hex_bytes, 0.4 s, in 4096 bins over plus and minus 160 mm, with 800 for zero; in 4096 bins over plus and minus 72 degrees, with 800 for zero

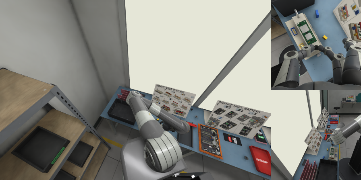R 245 940 378, -31 85 43, 79 -3 62, 9, tips 0 -16 175, 30 94 176, 0 16 177, -30 94 176. Base. Camera 1061, 0 76 65, 100 0 0

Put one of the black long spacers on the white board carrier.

7407F3928800800800FFF800800800800800800800800800800800800800800800
